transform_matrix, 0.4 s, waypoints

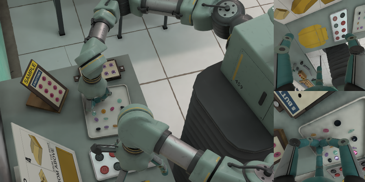R 471 -300 16, 0 0 -100, -32 95 0, 0, tips 0 -8 132, 7 4 132, -7 4 132. L 524 59 241, 0 0 -100, 0 -100 0, 142, tips 0 82 147, 71 -41 147, -71 -41 147. Base. Camera 781 456 1331, -29 -46 -84, -88 48 4
right matrix: -0.947 -0.321 0.001 0.471 -0.321 0.947 -0.001 -0.300 -0.001 -0.001 -1.000 0.016; gripper: 0.000; thumb: 0.000 -0.008 0.132; index: 0.007 0.004 0.132; middle: -0.007 0.004 0.132
left matrix: 1.000 0.000 -0.002 0.524 0.000 -1.000 0.002 0.059 -0.002 -0.002 -1.000 0.241; gripper: 0.142; thumb: 0.000 0.082 0.147; index: 0.071 -0.041 0.147; middle: -0.071 -0.041 0.147
base: 0.000 0.000 0.000

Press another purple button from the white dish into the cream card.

right matrix: -0.947 -0.321 0.001 0.470 -0.321 0.947 -0.001 -0.300 -0.001 -0.001 -1.000 0.016; gripper: 0.019; thumb: 0.000 -0.018 0.133; index: 0.015 0.009 0.133; middle: -0.015 0.009 0.133
left matrix: 1.000 0.000 -0.001 0.524 0.000 -1.000 0.002 0.059 -0.001 -0.002 -1.000 0.241
